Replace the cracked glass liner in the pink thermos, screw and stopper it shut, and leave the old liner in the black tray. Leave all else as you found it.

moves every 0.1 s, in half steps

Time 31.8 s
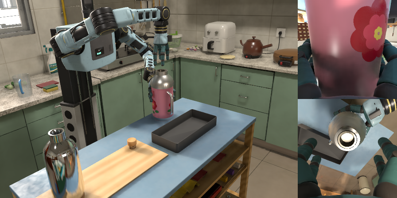C522 R512577569499600500525500597104t518440631i519560631m481560631r481440631e454522519 L512624569530526408595500531106t519561631i519438632m481435630r481563631e491590693

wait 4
R496498499
R496498497
hold
hold
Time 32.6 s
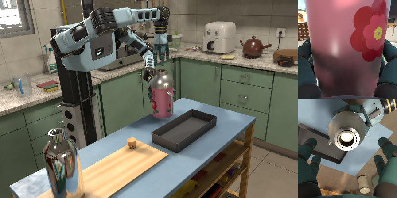C522 R512577569500600500525500597104t518440631i519560631m481560631r481440631e454522519 L512624569530526408595500531106t519561631i519438632m481435630r481563631e491590694

hold
R494524499500502498500t500506500i500493500m500494500r500505500
R494548499500506498500t500512500i500487500m500488500r500511500
R492568499500508500500t500512500i500487500m500488500r500511500
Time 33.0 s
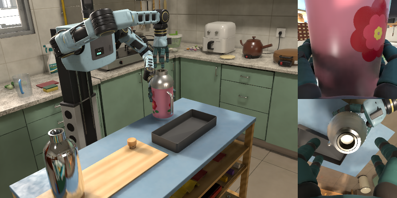C522 R512581569500600500527500596088t518448631i519552631m481553631r481446632e454523518 L512624569530526408595500531106t519561631i519438632m481435630r481563631e491590694

R494568499500508500500t500512500i500488500m500489500r500511500
R496552499500506500500t500512500i500488500m500488500r500511500
R496534499t500512500i500488500m500488500r500511500
Rt500512500i500488500m500488500r500511500
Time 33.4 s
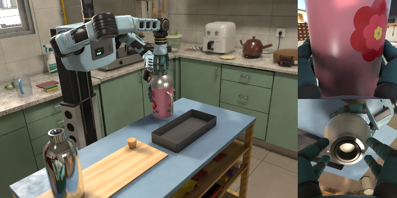C522 R511590569500600500530500595060t518463631i519539631m481539631r481459632e455527517 L512624569530526408595500531106t519561631i519438632m481435630r481563631e491590694

Rt500512500i500488500m500488500r500511500
Rt500505500i500494500m500489500r500511500
Rt500500499i500495500m500495500r500506500
Rt500499500i500501500m500501500r500505500
Rt500510498i500487497m500487497r500513497
Rt500520495i500474492m500473492r500526492
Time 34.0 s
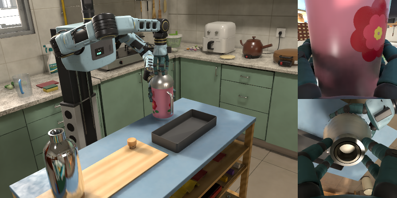C522 R511590569500600500530500595047t518469631i519532631m481533631r481468632e455527517 L512624569530526408595500531106t519561631i519438632m481435630r481563631e491590694

Rt500526492i500463486m500462486r500536486
R498498500500494500500
R498498500500480500500m500463486
R496500499500458500500t499522493i500466487m500465487r500533487
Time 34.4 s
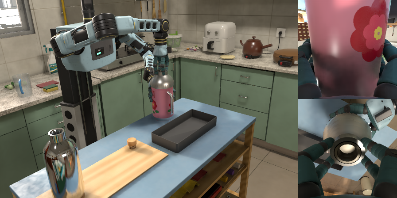C522 R512590568500600500527500596043t519471630i519530631m481531631r481470631e455527517 L512624569530526408595500531106t519561631i519438632m481435630r481563631e491590694

R496500501500434500500r500533488 Lt500469503i500539502r500457502
R496498501500408500500t499521493i500467488m500467488r500532488
R496498499500384500500
R496498499500368500500t499520494r500531489
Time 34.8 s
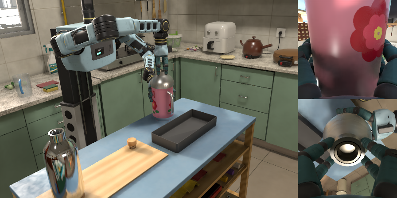C522 R512590569500600500483500599043t520471630i519530631m481531631r481470631e455529517 L512624569532526409595500533106t519561631i519438631m481435630r481563631e491591694

R496498499500360500500i500468488m500468488
R496498499498360500500
R496498501500360498500
R496498501500360498500e502510498
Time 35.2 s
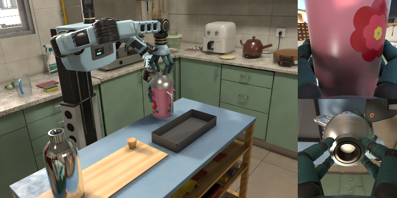C522 R512590568500600500424500565043t520471630i519530631m481531631r481470631e456532516 L512624569531526408595500532106t519561631i519438631m481435630r481562631e491590694

R496498501500362500500
R496498499500362500500
R496498501500362500500
R496498499500360498500
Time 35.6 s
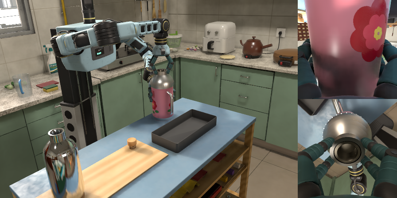C522 R512590569499600500402500481043t520471630i519530631m481531631r481470631e456534516 L512624569531526408595500532106t519561631i519438631m481435630r481562631e491590694

R496498499500362498500
R496498499500362500500
R496498499500362500500t499521494i501468488m501467488r501532489
R496498499500360500500
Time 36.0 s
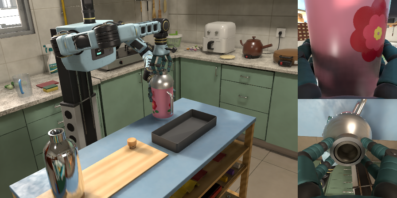C522 R512590569500600500445500417043t520471630i519530631m481531631r481470631e457537515 L512624569530526408595500531106t519561631i519438631m481435630r481562631e491590694

R496498499500362498500
R496498499500362498500
R496498499500362500500i501468488m501467488r501531489
R496498499500362500500i501468488m501468488r501531489
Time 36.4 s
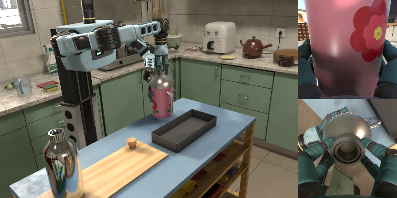C522 R512590569500600500521500402043t520471630i519530631m481531631r481470631e457538515 L512624569530526408595500531106t519561631i519438631m481435630r481562631e491590694

R496498499500362500500i501468488m501468488r501531489
R496498499500362500500i501468489m501468489r501531489 Lr500458503
R496498499500360500500i501468489m501468489r501531489
R496498499500360500500i501468488m501468488r501531489
